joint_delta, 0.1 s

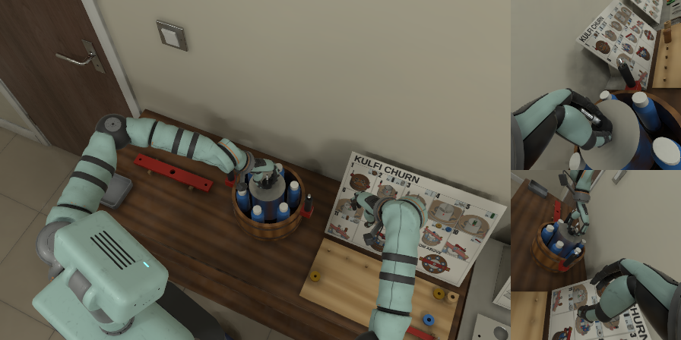R joints 72 60 -40 75 128 -93 -6, 586 -246 289, 0 1 -100, 48 88 1, 40, tips 12 13 105, 17 65 105, 3 65 105. L joints 94 48 -89 94 82 -49 71, 564 40 179, -5 -15 -99, -92 40 -1, 23, tips 13 -20 104, 18 -56 105, 4 -55 105. Torso joints 265. Base. Camera 64 -359 1352, 38 33 -86, 61 -79 -4

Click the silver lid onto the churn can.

R500500500500500500500501t500500500m500500500 L498501500501497501500485t501482495i499510497m500507498 B500500500
